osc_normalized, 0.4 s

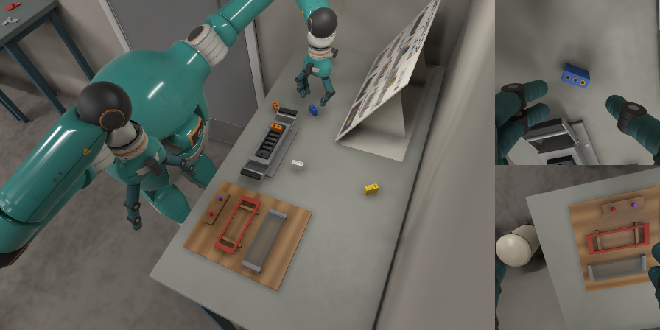R 373 -233 260, 0 0 -100, 0 100 0, 126, tips 0 -75 146, 12 74 147, -12 74 147. L 398 319 74, -5 -9 -99, 98 -22 -3, 51, tips 0 34 145, 12 -34 147, -12 -33 146. Base. Camera 785 -373 793, -45 42 -79, 80 58 -15

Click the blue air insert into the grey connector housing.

[0.000, 0.000, 0.000, 0.000, 0.000, 0.000, -1.00, 0.000, 0.000, 0.000, 0.000, 0.000, 0.000, 0.000, 0.000, 0.000, -0.023, -0.023, -0.228, 0.001, -0.001, -0.084, 0.30, 0.000, -0.016, 0.001, 0.000, 0.021, 0.005, 0.000, 0.021, 0.000, 0.000, 0.000, 0.000]
